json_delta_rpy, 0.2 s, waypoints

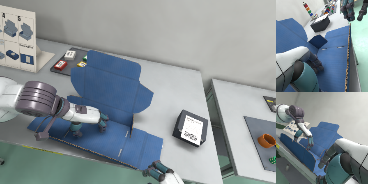R 598 -255 52, 17 55 -82, 61 59 53, 20, tips 22 37 153, 30 78 154, 6 75 155. L 645 33 23, 1 0 -100, -76 65 -1, 66, tips 21 -15 153, 30 -101 155, 6 -102 155. Base. Camera 454 -207 599, 63 23 -74, 46 -88 13

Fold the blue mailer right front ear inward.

{"right": {"position": {"x": -27.7, "y": -1.1, "z": -10.2}, "rotation": {"roll": -4.4, "pitch": -7.4, "yaw": 3.3}, "grip": 0.12, "thumb": {"thumb_x": 0.0, "thumb_y": 3.0, "thumb_z": 0.0}, "index": {"index_x": 0.0, "index_y": -4.0, "index_z": 0.0}, "middle": {"middle_x": 0.0, "middle_y": -2.7, "middle_z": 0.0}}, "left": {"position": {"x": -0.5, "y": 1.0, "z": -11.0}, "rotation": {"roll": 0.2, "pitch": 0.2, "yaw": 0.2}, "grip": 0.55, "thumb": {"thumb_x": 1.4, "thumb_y": -0.7, "thumb_z": -0.2}, "index": {"index_x": 0.0, "index_y": -1.3, "index_z": 0.2}, "middle": {"middle_x": 0.0, "middle_y": 0.8, "middle_z": 0.4}}}
